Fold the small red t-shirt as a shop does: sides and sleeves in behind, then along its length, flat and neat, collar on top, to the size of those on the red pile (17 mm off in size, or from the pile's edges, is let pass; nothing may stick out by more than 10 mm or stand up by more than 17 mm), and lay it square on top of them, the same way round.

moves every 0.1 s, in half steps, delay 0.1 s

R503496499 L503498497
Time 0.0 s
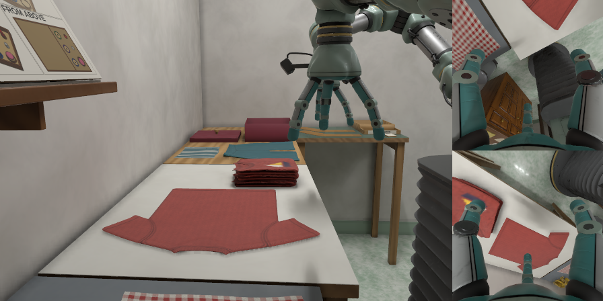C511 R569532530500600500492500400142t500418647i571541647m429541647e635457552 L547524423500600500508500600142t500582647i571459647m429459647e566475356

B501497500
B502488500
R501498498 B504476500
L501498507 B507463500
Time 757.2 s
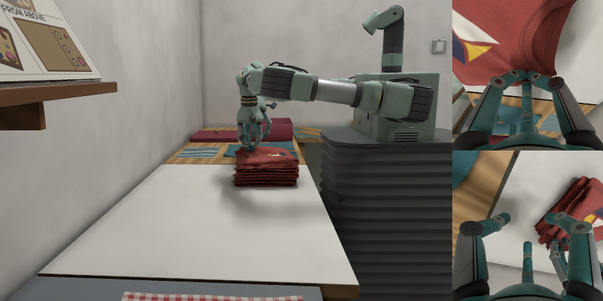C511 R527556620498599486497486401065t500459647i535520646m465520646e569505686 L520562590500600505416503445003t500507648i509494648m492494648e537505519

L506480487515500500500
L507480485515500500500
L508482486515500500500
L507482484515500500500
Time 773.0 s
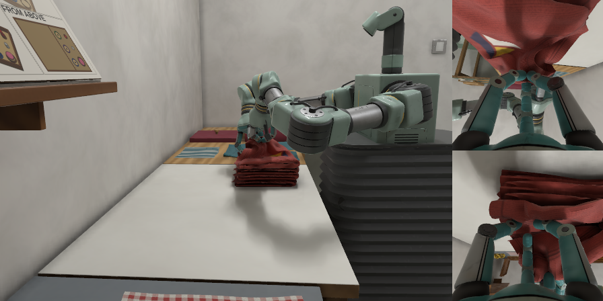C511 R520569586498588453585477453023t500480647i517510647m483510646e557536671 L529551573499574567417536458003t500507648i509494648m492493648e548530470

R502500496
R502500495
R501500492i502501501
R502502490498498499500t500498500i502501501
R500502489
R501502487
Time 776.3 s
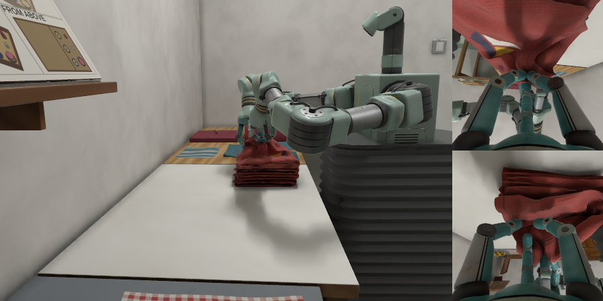C511 R521562589499588453585476453024t500481646i518510647m483510646e557531673 L529551573499574567417536458003t500507648i509494648m492493648e548530470

R514494537497500501500
R518496534495500502500
R521498531490500502500
R524500530487500501500
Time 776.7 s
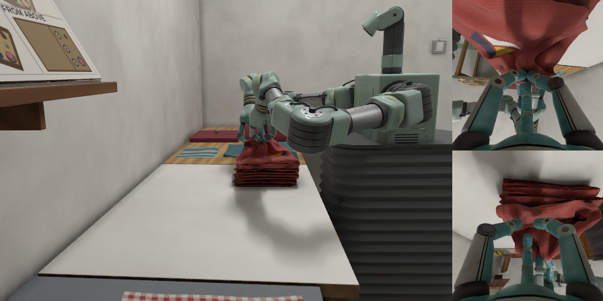C511 R523561594498587452585476453024t500481646i518510647m483510646e561530678 L529551573499574567417536458003t500507648i509494648m492493648e548530470

R527500527485500500500
R530502526483500499500
R532502525482500501500
R533504524482500501500
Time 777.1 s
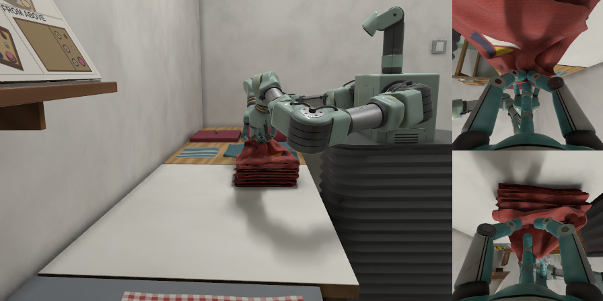C511 R527561598498583445585472455024t500481646i518510647m483510646e567534684 L529551573499574567417536458003t500507648i509494648m492493648e548530470

R533506519484500502500
R534506517485500500500
R532506512485500500500
R533506510487500501500
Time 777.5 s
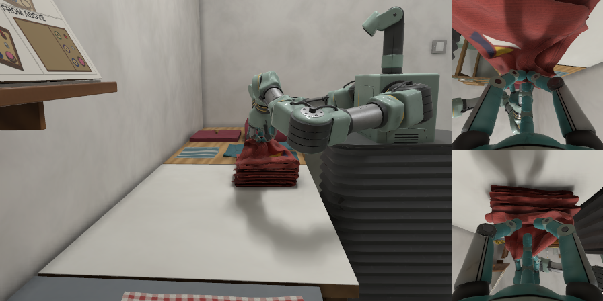C511 R532562602498578437585468458024t500481646i518510647m483510646e575539691 L529551573499574567417536458003t500507648i509494648m492493648e548530470

R532508506489500500500
R531508503
R530508502
R528510501
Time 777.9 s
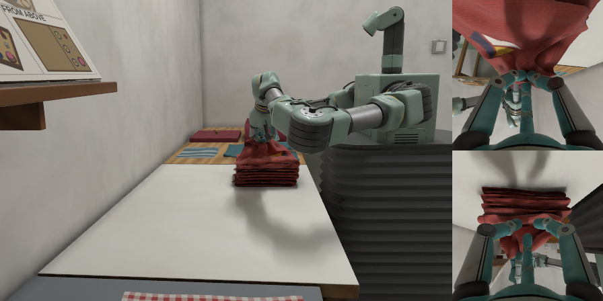C511 R537564602498575433585466459024t500481646i518510647m483510646e579541693 L529551573499574567417536458003t500507648i509494648m492493648e548530470

R526512501
R526512501
R525512498
R525512498
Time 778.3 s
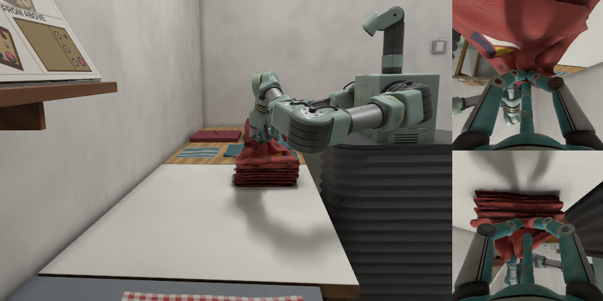C511 R541566603498574433585466460024t500481646i518510647m483510646e583543696 L529551573499574567417536458003t500507648i509494648m492493648e548530470

R523510497
R519510497
R513506499
hold
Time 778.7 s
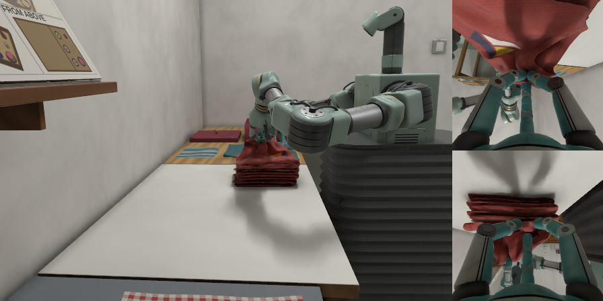C511 R543568602498574433585466460024t500481646i518510647m483510646e584543696 L529551573499574567417536458003t500507648i509494648m492493648e548530470

hold
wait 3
R500496500499502502500
R500496500499504502500
R500496500499506502500
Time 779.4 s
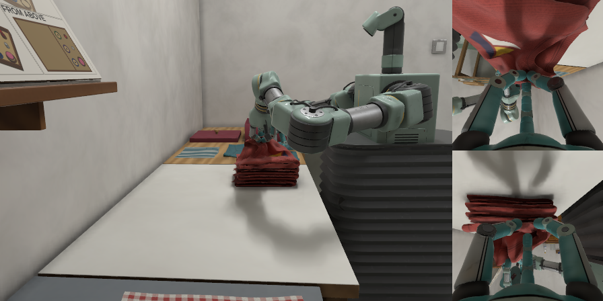C511 R544568603498574433585466459024t500481646i518510647m483510646e585544697 L529551573499574567417536458003t500507648i509494648m492493648e548530470

R500498500499510502500
R500500500500512500500
R499500497500512500500
R499500497500514500500
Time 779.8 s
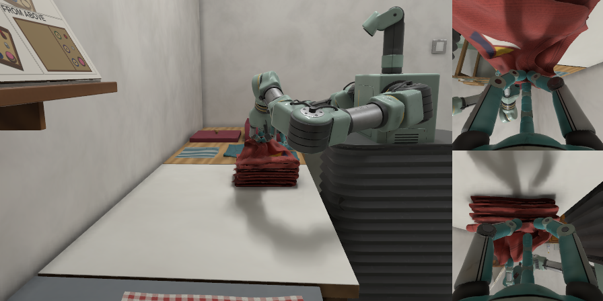C511 R543568603494574433583467455024t500481646i518510647m483510646e586544697 L529551573499574567417536458003t500507648i509494648m492493648e548530470

R499500497500514500500
R499500497500516500500
R499500497500516500500
R499500497500518500500
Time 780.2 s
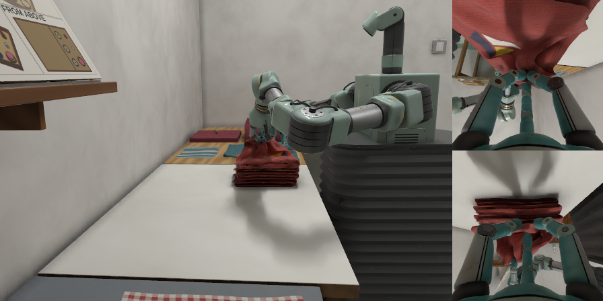C511 R543569603489574434579466449024t500481646i518510647m483510646e587544698 L529551573499574567417536458003t500507648i509494648m492493648e548530470

R499500497502518501500
R499498497500518500500
R498498495500518500500
R498496495500518500500
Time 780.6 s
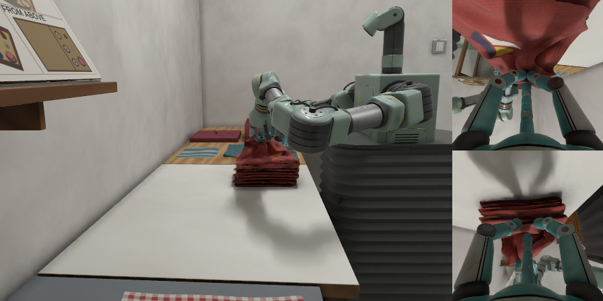C511 R542569602483574435574466442024t500481646i518510647m483510646e587544698 L529551573499574567417536458003t500507648i509494648m492493648e548530470

R499498493500518500500
R499496493499516502500
R500498491499512502500
R499498488500508500500
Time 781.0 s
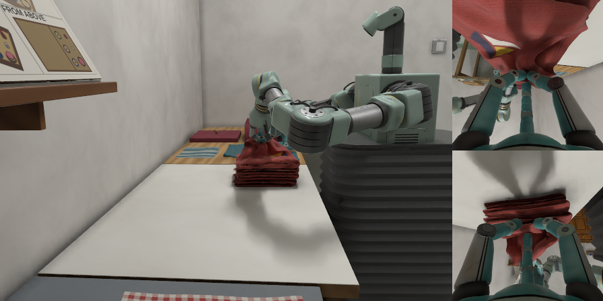C511 R541569602476574437568467435024t500481646i518510647m483510646e587544698 L529551573499574567417536458003t500507648i509494648m492493648e548530470

R500498485
R498496484
R499496482
R499494482
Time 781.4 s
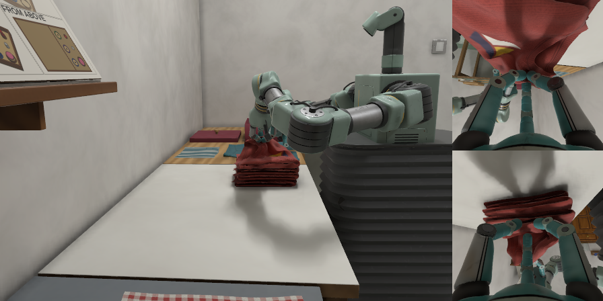C511 R541569600475574438567466434024t500481646i518510647m483510646e586544697 L529551573499574567417536458003t500507648i509494648m492493648e548530470

R499494482
R500494485
R501494483t500499501
R501494483
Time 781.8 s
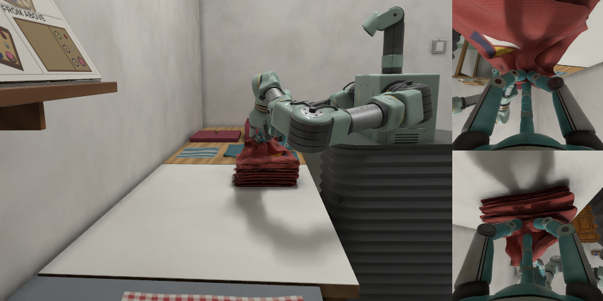C511 R540568597475574438567466434024t500480646i517510647m483510646e583545695 L529551573499574567417536458003t500507648i509494648m492493648e548530470

R499494482
R499496482
R499496482
R501498483
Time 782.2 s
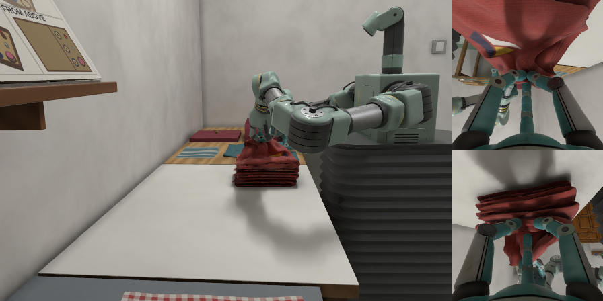C511 R540568594475574438567466434024t500479647i518510647m483510646e580545693 L529551573499574567417536458003t500507648i509494648m492493648e548530470

R501498483
R501498487
hold
hold
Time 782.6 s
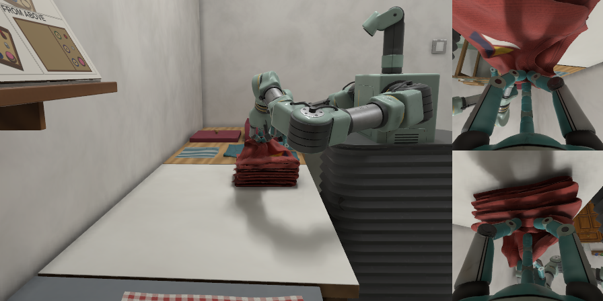C511 R540568592475574438567466434024t500479647i518510647m483510646e578545692 L529551573499574567417536458003t500507648i509494648m492493648e548530470

hold
R503496508t500498500i502501500m498501501
R503494517t500490500i509505500m491506501
R504490526t500482500i516509500m484510500
R504488530t500476500i522513500m478513500
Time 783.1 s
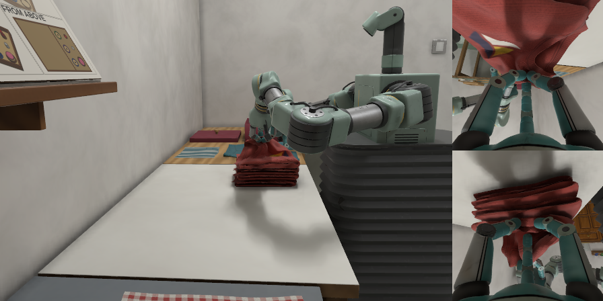C511 R540568593475574438567466434030t500477647i520511647m480511647e579545692 L528551573499574567417536458003t500507648i509494648m492493648e548530470

R503486537502500501500t500474500i524514500m476514500
R502486540t500475499i523514499m476513499
R502484540504498500500m484509499
R500484535505496498500i510505499
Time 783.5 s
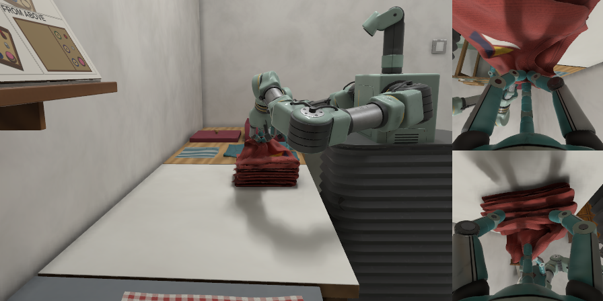C511 R540566599475575438567467433097t500442647i548528647m451528647e584542697 L529551573499574567417536458003t500507648i509494648m492493648e548530470

R499484528510494498500t500497500i504502500
R497484523515492496500
R498486519519490496500
R497484516520488494500
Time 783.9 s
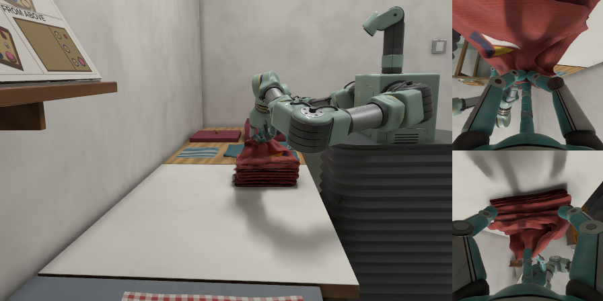C511 R540564604478577440568469434110t500437647i555532647m446531646e585539698 L529551573499574567417536458003t500507648i509494648m492493648e548530470

R498484514522486495500
R497484512522486495500
R495484511522486495500
R495484511522486495500
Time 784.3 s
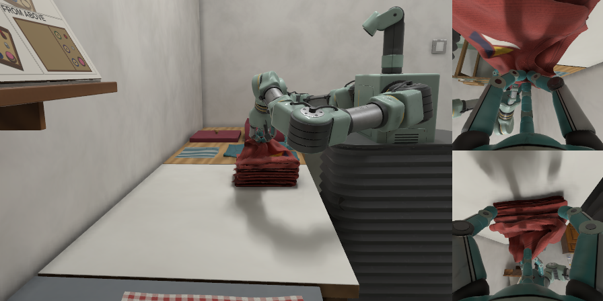C511 R539563606484584448572474435110t500437647i555532647m446531646e580534696 L528552573499574567417536458003t500507648i509494648m492493648e548530470

R493484510523486493500
R494486508525486494500
R494486508525486494500
R494486508524488495500
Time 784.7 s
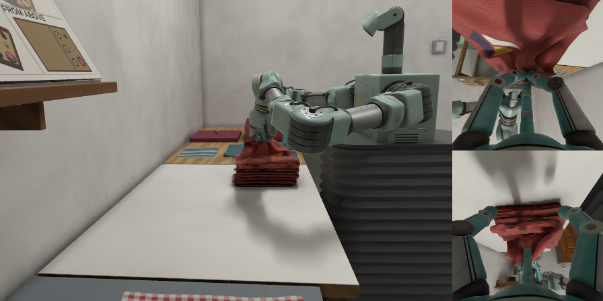C511 R538561609490590457576479438110t500437647i555532647m446531646e575528693 L529551573499574567417536458003t500507648i509494648m492493648e548530470

R494486508523488497500
R494486508523490497500
R494486508523490497500
R494486508523490497500
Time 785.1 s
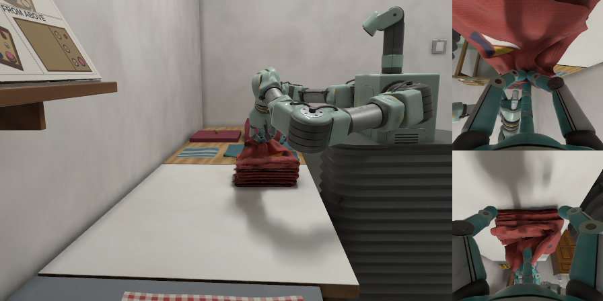C511 R537559610495595468579485441110t500437647i555532647m446531646e571522689 L529551573499574567417536458003t500507648i509494648m492493648e548530470

R494488508521492498500
R495488506521492498500
R495488506518492499500
R496490505518492499500
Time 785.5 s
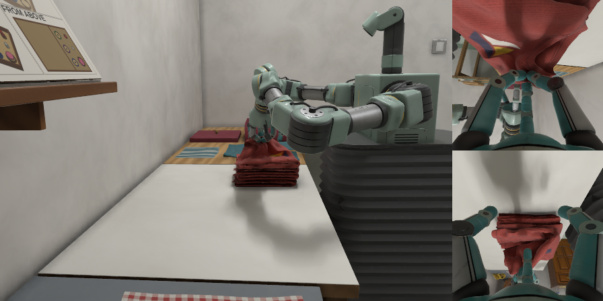C511 R536558612497598479582490443110t500437647i555532647m446531646e567517686 L529551573499574567417536458003t500507648i509494648m492493648e548530470

R494490504516492498500
R495492502516494498500
R495492502513494499500
R497494503512496499500
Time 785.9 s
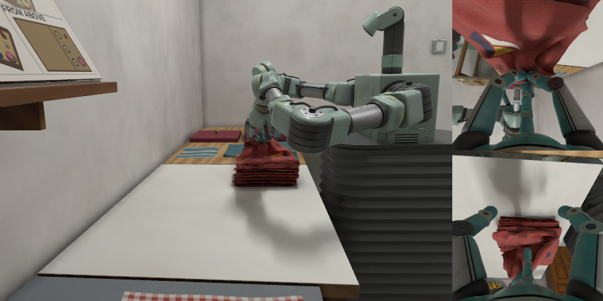C511 R535557613499599488584494446110t500437647i555532647m446531646e564513682 L529551573499574567417536458003t500507648i509494648m492493648e548530470

R499494502
R502496501504498500500
R502496501
hold
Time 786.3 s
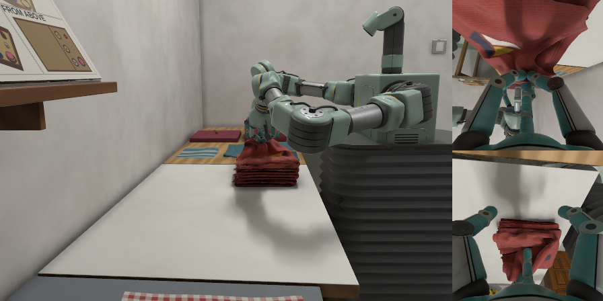C511 R535556613500600493585496447110t500437647i555532647m446531646e563511681 L529551573499574567417536458003t500507648i509494648m492493648e548530470

hold
hold
hold
R502498501
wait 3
R504498502498500499500 L502498501497500501500
R503500503496500498500 L501496503496500500500
R503502508494500499500 L499496506494500499500
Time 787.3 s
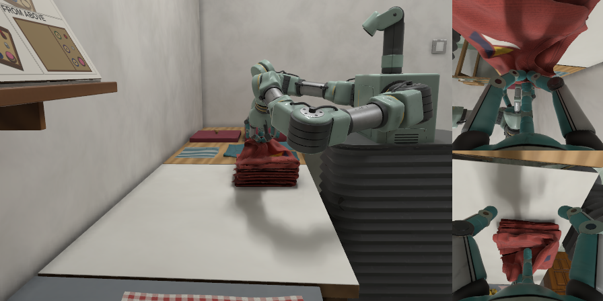C511 R535556614499600493585497448110t500437647i555532647m446531646e563511681 L529552573499575567417536458003t500507648i509494648m492493648e548530470

R504502511491500500500 L499498508492500499500
R505502513489500500500 L498498510491500500500
R505502513488500501500 L497498512489500500500
R505502513487500501500 L497498512488500501500
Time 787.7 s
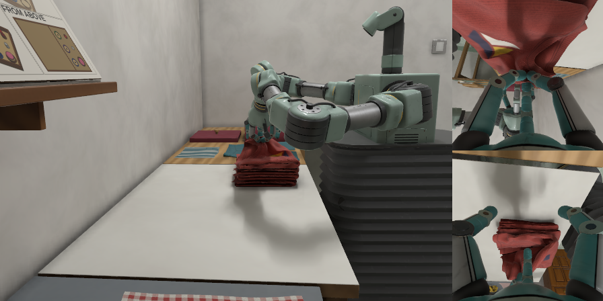C511 R535557615500599488585494448110t500437647i555532647m446531646e566514684 L528552574499577563417534457003t500507648i509494648m492493648e546527473

R504502515487500501500 L497498512487502501500
R506504516487500501500e522538525 L498498514487502501500
R506504516487500501500e524536526 L496498514487502501500
R506506516485500500500 L497500516485500500500
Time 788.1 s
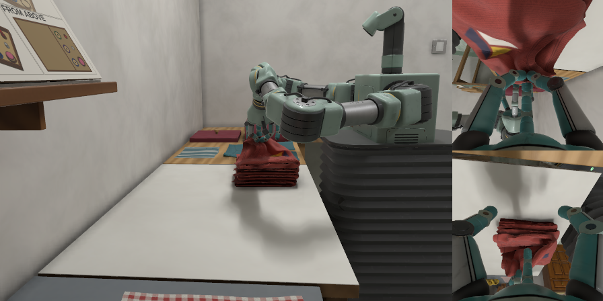C511 R535558617500598481585491448110t500437647i555532647m446531646e569518688 L527552576499582558416531455003t500507648i509494648m492493648e544523477

R506504516485502500500 L495500515485500500500
R505504518484500502500 L496502518485500500500
R506504516486500502500 L496502518485500500500
R504504515487500501500 L496502520483500499500
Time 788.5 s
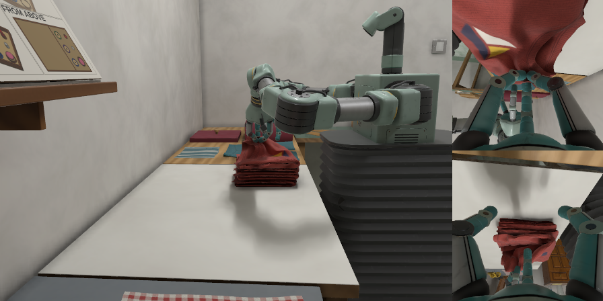C511 R536559620499596473585486449110t500437647i555532647m446531646e574522692 L526552578500586551416528453003t500507648i509494648m492493648e541519483

R505504513487500501500 L495502522482500501500
R503502512487500499500 L495504522482500501500
R504502511489500500500 L497506523482500501500
R505500509491500500500 L497506523482500501500
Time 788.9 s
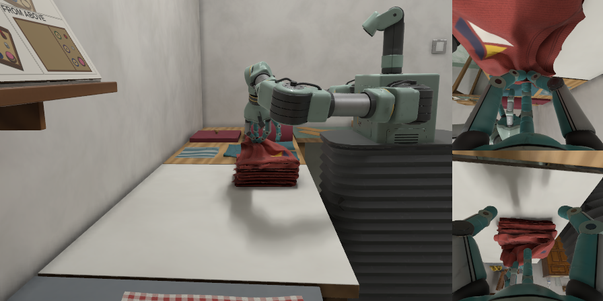C511 R536560622499594467585483450110t500437647i555532647m446531646e578525695 L525553581500590543416523451003t500507648i509494648m492493648e539515490

R504500506493500501500 L497508523482500501500
L495508522482500501500
R504500502 L497510523482500501500
L497510523482500501500
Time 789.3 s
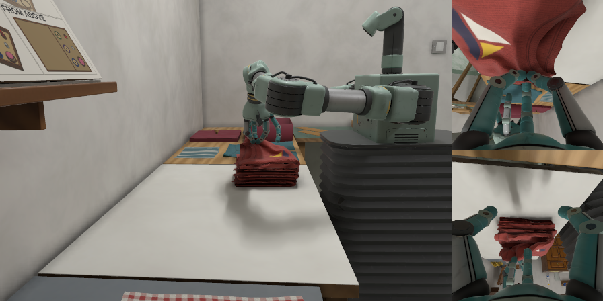C511 R536560623499593463585482451110t500437647i555532647m446531646e579526696 L524555584500594535416519449003t500507648i509494648m492493648e538512496

R503498499 L496510520482500501500
L496510518482500501500
L496510518485500500500
L499512517485500500500
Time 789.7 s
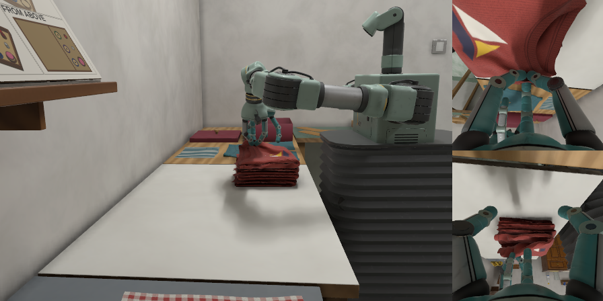C511 R537560623499593463585481451110t500437647i555532647m446531646e580527697 L523557588500597525416513447003t500507648i509494648m492493648e537508506

L499514517487500501500
L500514515487500501500
L499514513487500501500
L499514513487500501500
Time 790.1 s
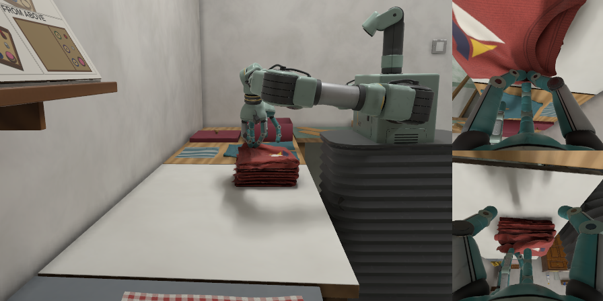C511 R537560623499593463585481451110t500437647i555532647m446531646e580527697 L523559590500598519416510446003t500507648i509494648m492493648e537507511

L500514511488500501500
L500512511488500501500
L500512509491500500500
L501510507491500500500
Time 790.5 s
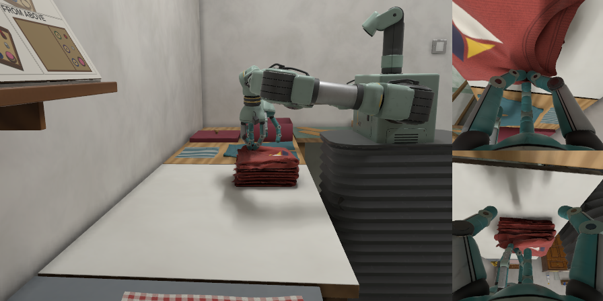C511 R537560623499593463585481451110t500437647i555532647m446531646e580527697 L522562592500599511416506446003t500507648i509494648m492493648e537506518

L500510504
L501506503496500500500
hold
hold
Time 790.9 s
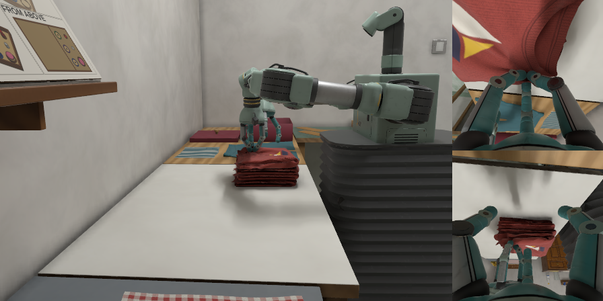C511 R537560623499593463585481451110t500437647i555532647m446531646e580527697 L522564593500600508416504446003t500507648i509494648m492493648e537506520

hold
hold
hold
hold
R502496496
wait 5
L502498496498500499500
L502498495
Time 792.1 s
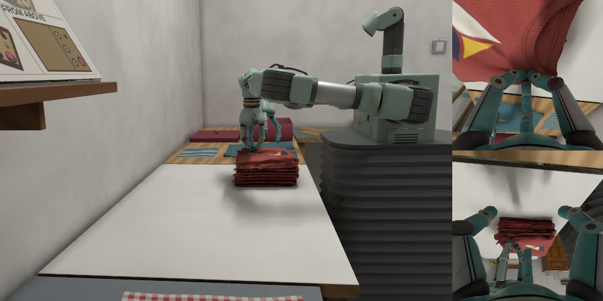C511 R537560623499593463585481451110t500437647i555532647m446531646e580527696 L522564594500600507416504446003t500507648i509494648m492493648e537506520

L503500493
L503500493
hold
hold
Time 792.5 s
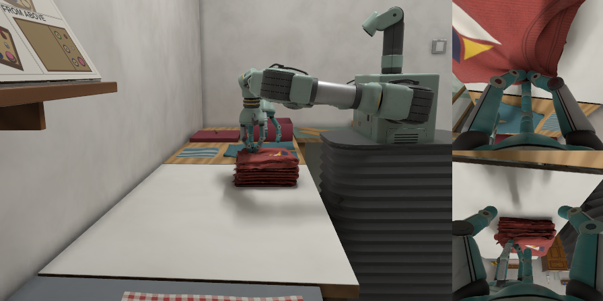C511 R537560623499593463585481451110t500437647i555532647m446531646e580526696 L522564593500600506416504446003t500507648i509494648m492493648e537506520

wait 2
L502496496502498501500t500489493i486508491m514511490
L502494495t500500497i496503496m503505495
Lt500512498i507496498m491498497
L502492496t500516499i511493499m488495499
